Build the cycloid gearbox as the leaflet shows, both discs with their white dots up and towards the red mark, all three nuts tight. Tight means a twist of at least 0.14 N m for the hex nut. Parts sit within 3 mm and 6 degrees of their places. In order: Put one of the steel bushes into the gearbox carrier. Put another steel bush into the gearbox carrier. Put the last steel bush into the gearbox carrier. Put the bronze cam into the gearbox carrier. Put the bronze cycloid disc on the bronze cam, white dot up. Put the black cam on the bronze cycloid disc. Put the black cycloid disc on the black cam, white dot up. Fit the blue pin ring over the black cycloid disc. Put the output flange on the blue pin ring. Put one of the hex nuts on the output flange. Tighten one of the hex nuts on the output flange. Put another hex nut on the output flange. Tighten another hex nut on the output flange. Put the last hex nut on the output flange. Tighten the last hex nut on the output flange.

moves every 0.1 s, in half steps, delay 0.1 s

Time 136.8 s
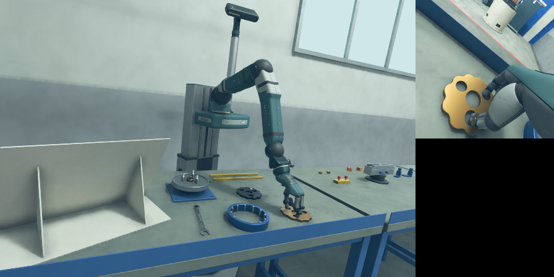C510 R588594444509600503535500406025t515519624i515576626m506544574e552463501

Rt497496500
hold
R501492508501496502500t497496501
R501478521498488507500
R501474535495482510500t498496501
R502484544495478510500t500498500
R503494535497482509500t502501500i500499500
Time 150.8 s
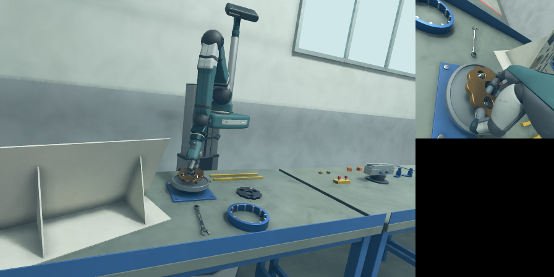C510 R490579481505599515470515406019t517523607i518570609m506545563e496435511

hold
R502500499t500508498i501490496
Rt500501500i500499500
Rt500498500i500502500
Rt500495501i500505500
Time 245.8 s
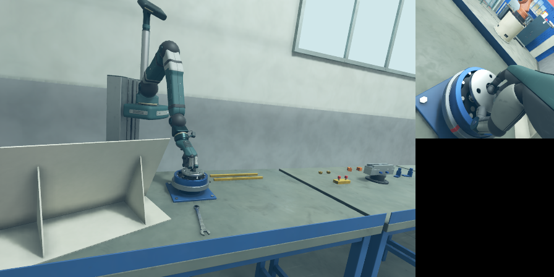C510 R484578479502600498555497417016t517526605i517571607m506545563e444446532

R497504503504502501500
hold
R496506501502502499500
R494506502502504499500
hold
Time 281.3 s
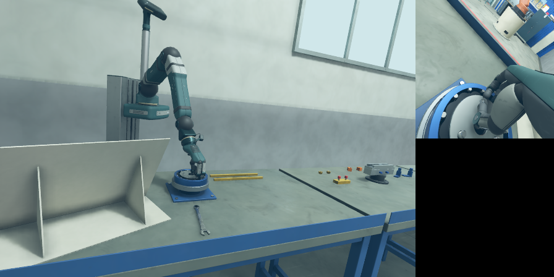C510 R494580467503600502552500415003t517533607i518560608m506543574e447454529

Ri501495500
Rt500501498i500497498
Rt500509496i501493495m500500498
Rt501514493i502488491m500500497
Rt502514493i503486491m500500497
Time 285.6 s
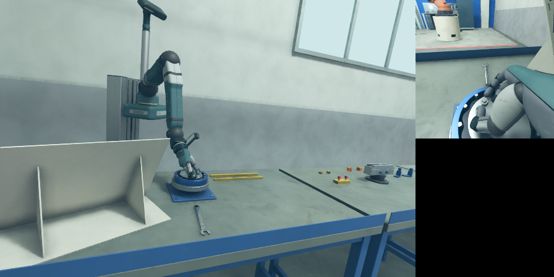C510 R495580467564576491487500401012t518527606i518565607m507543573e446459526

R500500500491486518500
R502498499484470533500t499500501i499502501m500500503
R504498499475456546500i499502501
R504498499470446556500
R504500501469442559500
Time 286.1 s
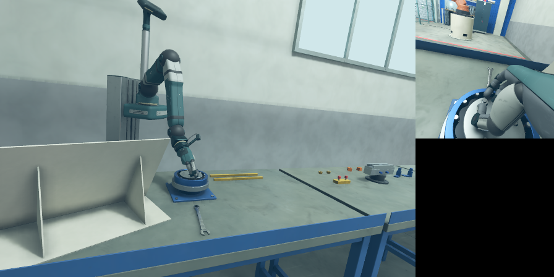C510 R495579467547588493509487401007t519531606i518564607m507543573e446457527

R504502501469440559500t498498501
R504504501468438557500t497498501
R505504503468438557500t497498501
R506504504468436555500
R506504504469438552500
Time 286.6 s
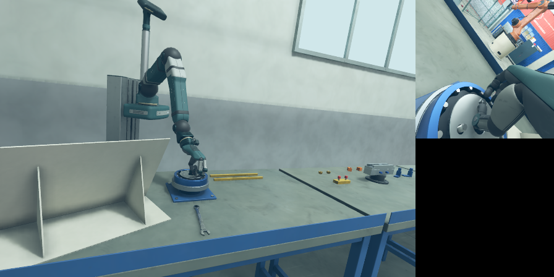C510 R494579466502597477568482429008t517531606i518564608m507544574e447454529

R503504503474450542500t499497502
R503502501483464531500t500497502
R501502502490480516500
Rt501498501
R500502500500500500500t501499501
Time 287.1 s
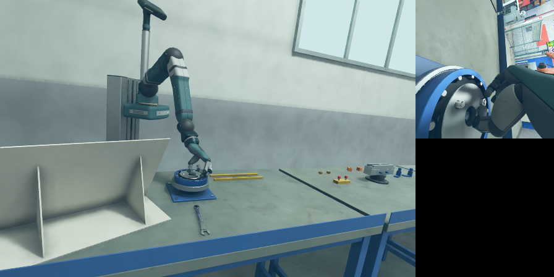C510 R494579466483587454594500465010t516529607i518564608m507544574e449454531

Rt502499501
R500502500502502499500
R500502500511510494500
R499502498518520492500t502500500
R499502498518522492500
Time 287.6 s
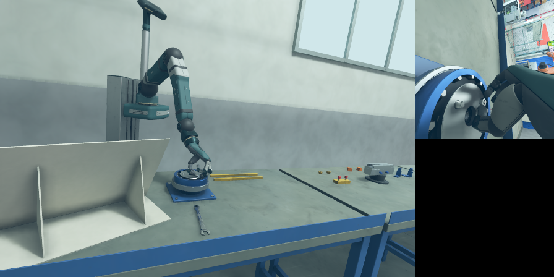C510 R494579466483589458593500462010t516529607i518564608m507544574e449454531

R499502498516518491500t503500500
R500502500509512495500
hold
hold
Rt500505500i500495500
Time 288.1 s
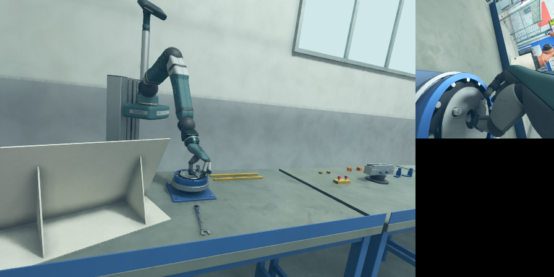C510 R494580466483594470587500451009t518529606i518564608m507544574e449454530

R501502497502502499500
R501502497507510496500i500500499
R497500499512518492500t500498500i500499499
R497500499515524489500t501504498i501493497m500500498
R499500496516528486500t501510495i502487494m500500497
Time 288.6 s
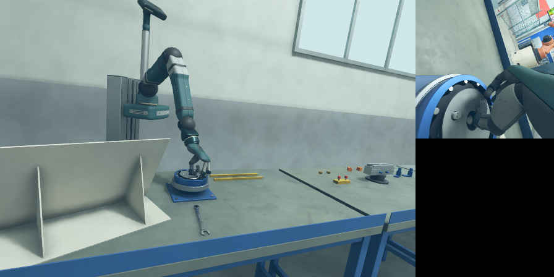C510 R494580466485596478582500443006t518532606i518563608m507544574e448454530

R497500499518532484500t501515492i503484491m500500497
R497500499518532484500t502514493i503487493m500500497
R499500498511520490500t503515493i503486493m500500497
Rt503515492m500500497
R499502498499502498500m500500497
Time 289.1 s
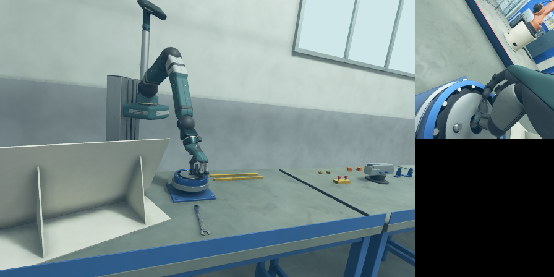C510 R494580467493600494567500426002t516534606i519558607m507544569e447454529

Rm500500497
R497502497500500500500
Rm500500497
R500500500
hold
Rt504515491m500501498
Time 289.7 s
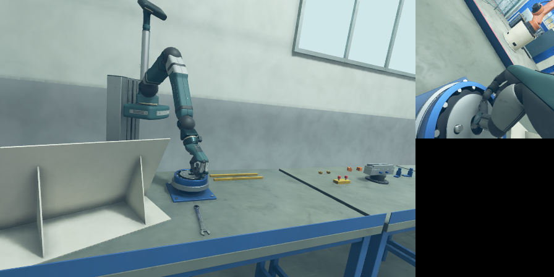C510 R494580467493600494567500425002t516534606i518558607m507544564e447454529

hold
hold
R497502497504510494500
R494502496508518491500
R494502496509522489500
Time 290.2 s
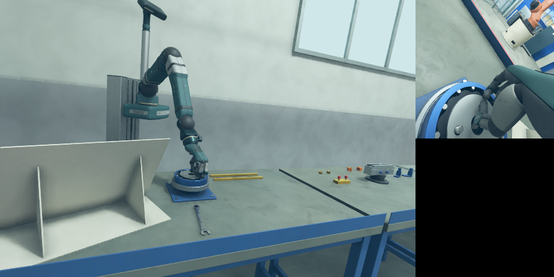C510 R494580467496600496563500422003t516534606i519558607m507545562e447454529

R494502496510524486500
R494504496510524486500
R494504496508520487500
R494504496504512492500
hold
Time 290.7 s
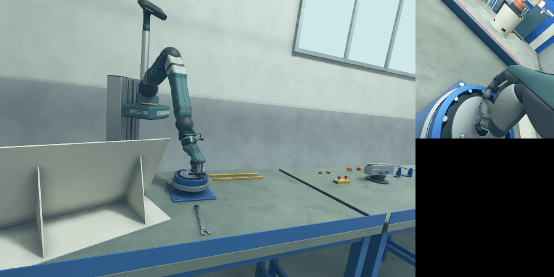C510 R495580467507600503548500412003t515534606i519558607m507545562e447454529

hold
R499500498500500500500
hold
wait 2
R500500500500500500500
hold
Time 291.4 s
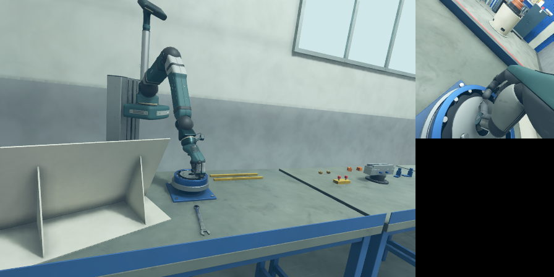C510 R495580467507600503547500412003t515534606i519558607m507545562e447454529

Rt506515491
hold
Rt505511495i502490495
R497502497500502500500t501503498i501497498
R494504496502504499500t499499500i499501500
Rt499496500i499504500
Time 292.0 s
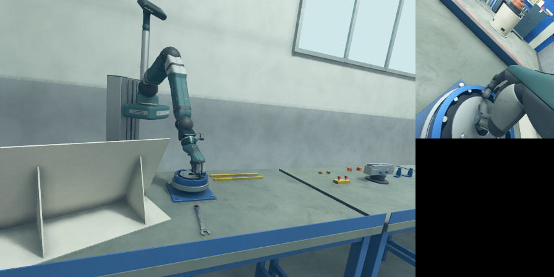C510 R495580467507600503547500412003t517534606i520558608m507545562e447454529

R497502497t499495501i499504500
hold
Rt500499500i499502500m500499503
Rm500499504
Rt501501499m500499504
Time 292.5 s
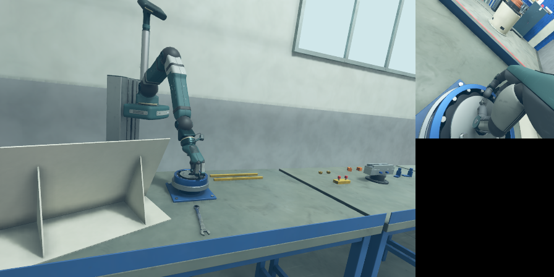C510 R494580467507600504546500411009t515529607i518563608m507544563e446454529

Rt501501500i500501500m500500506
Rt502500500m500500506
Rt501500500m500500505
R500500500499496503500t501500500m499500503
R500500500494486508500m499500502
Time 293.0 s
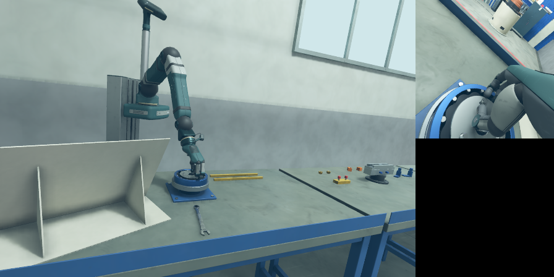C510 R494580467507600504546500411009t517530606i518564608m507543572e446454529

R503500501492478513500
R503500501495484510500m500500501
hold
hold
R500500500491480509500
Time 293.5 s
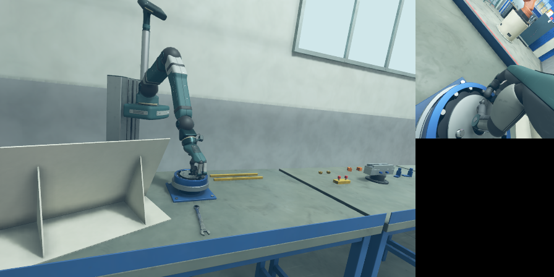C510 R494580467500600500556500417009t517530606i518564608m506543574e447454529

R501500502479462520500
R503500503478458522500
R503500501482462521500
R500500500489478512500
R500500500
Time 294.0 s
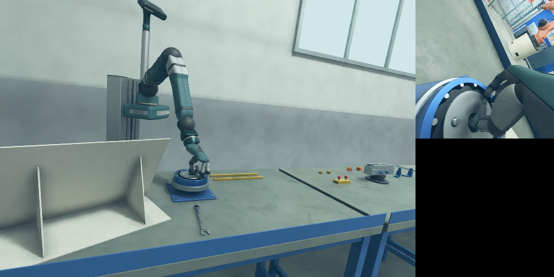C510 R494580466487598483578500437009t518530606i518564608m506543574e448454530

hold
R500500500500500500500
hold
Rt500505500i500495500
hold
Ri500495500
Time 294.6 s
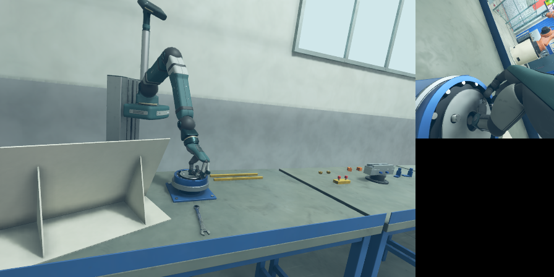C510 R494580466486597481580500440006t517532606i518563608m506543574e448454530

Rt500500499i500497498
Rt501506496i502491495m500500498
Rt502513493i503486492m500500497
Rt502514493i503485491m500500497
Rt502515493i503483491m500500497
Rm500500497
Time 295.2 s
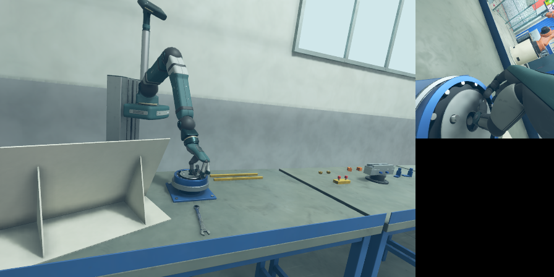C510 R494580466486597481580500439004t518533606i518562608m506543571e448454530

Rt502515492m500500497
Rm500500497
R501502504i502483490m500500497
Rm500500497
Rm500500497
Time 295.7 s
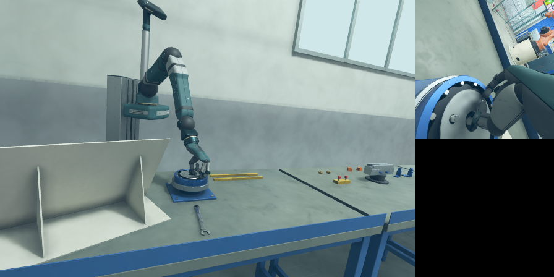C510 R494579466486597481579499439004t519533606i519562609m506543566e448454530

Ri502483489m500501498
hold
Rm500501499
hold
hold
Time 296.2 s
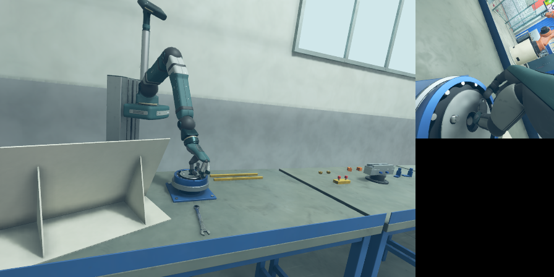C510 R494580466486597481579500439004t517534606i518562609m506545563e448454530

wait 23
Rt502514492
hold
hold
hold
hold
hold
hold
hold
R501502502500500500500
R498502501505508496500
R498502501512518492500
R498502501515526487500
R499500498516530484500t503515492i503487493
R497500499515532482500
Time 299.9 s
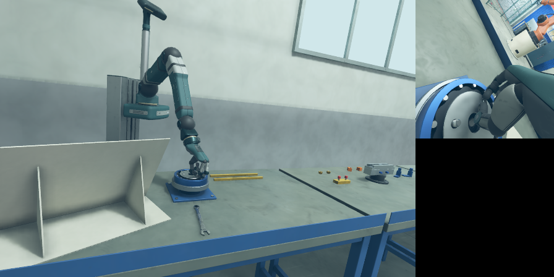C510 R494580466490599490572500430002t516534606i519558606m506545563e448454529

R497502499515534480500t504516491
R496502499515534480500
R495502497513532481500
R495504497509528482500
R495504497507524483500
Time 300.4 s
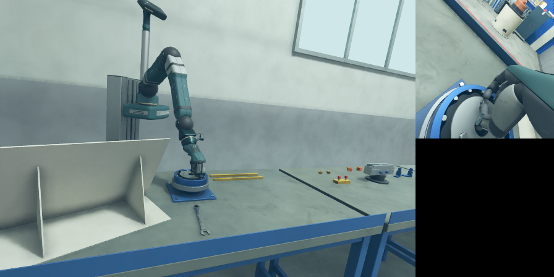C510 R495580467507600504547500412002t513534607i518558607m506545563e447454529

R495504497505516490500
hold
hold
R500500500500500500500t508516490
hold
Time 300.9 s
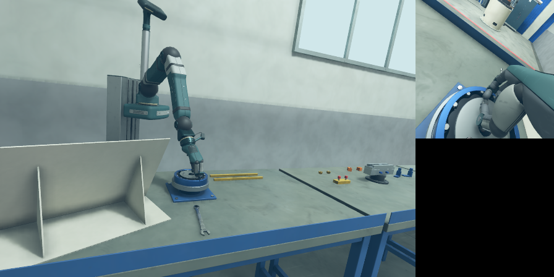C510 R495579467515599506537500407003t513534607i518558607m506545563e446454529

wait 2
Rt505514492i502488493
R497502497t502506497i501495497
R495504497t500499500i500501500
R493504498t500497500i500503500
Rt499495500i499504500
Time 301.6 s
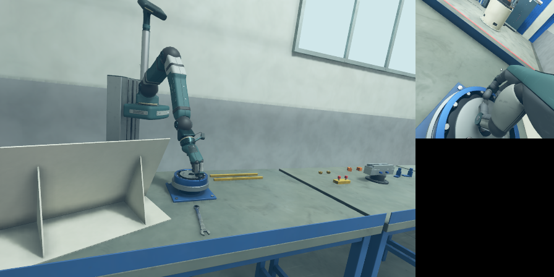C510 R495579467515599506537500407003t515533606i518559607m506545563e446454529

hold
Rt500499500
hold
Ri500501500m500499503
Rt502500500m500499506
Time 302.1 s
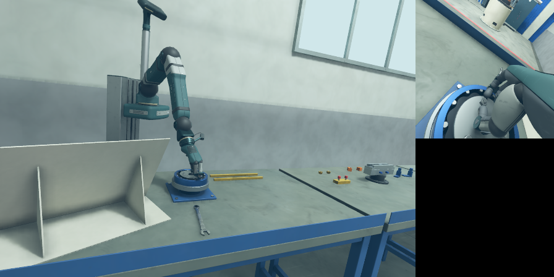C510 R494580467515599506537500407009t514529606i518563607m506545563e446454528

hold
R502500499496490508500m500500505
R502500499492476515500t501500500m500500504
R502500499489470518500m500500504
R502500499491472518500
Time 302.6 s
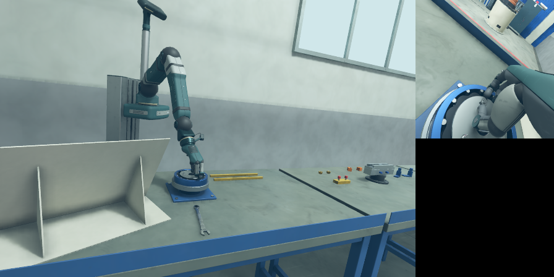C510 R494580467509600504545499411009t516529607i518564607m506543570e446454529

R502500499496482512500m500500502
hold
Rt501500500m500500501
hold
R499498503t500498500i499503500
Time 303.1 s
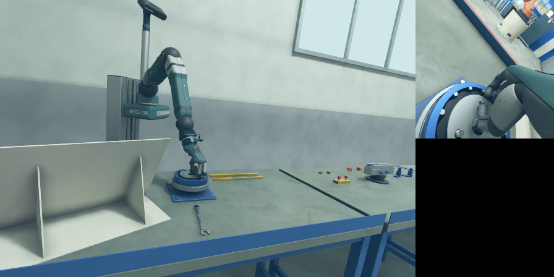C510 R494580466500600500556500417009t517529606i518564607m506543574e447454529

R497482503
R495460504i500502500
R466454518500504500500
R430464536500508500500
R408488547500510500500
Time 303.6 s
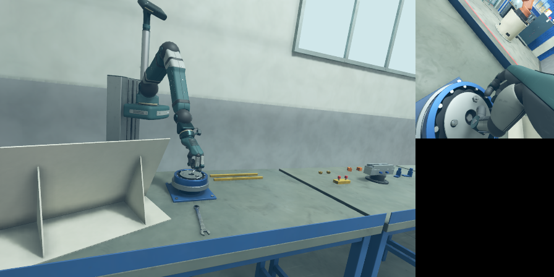C510 R489572469500600500555500416012t517527606i518567608m506543574e444448531

R399516552500512500500
R397534553500512500500
R397540553501514502500
R397540551501516502500
R399542551501516502500
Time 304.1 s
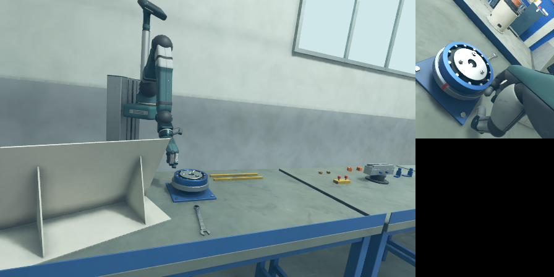C510 R461578484500600499544499410012t517527606i518567608m506543574e435441531

R401542550501516502500
R404538549500518500500
R424530538500516500500
R447520524501510502500
R470512512501506502500
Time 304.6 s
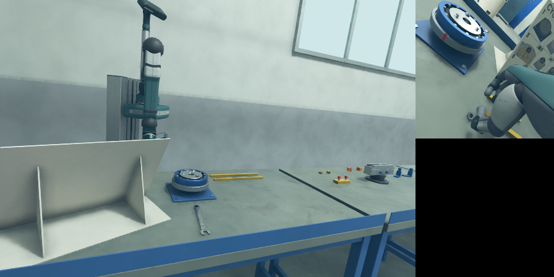C510 R438588496500600500530499405012t517527606i518567608m506543574e426447523

hold
hold
hold
R500512500496488508500
R504526501494476515500
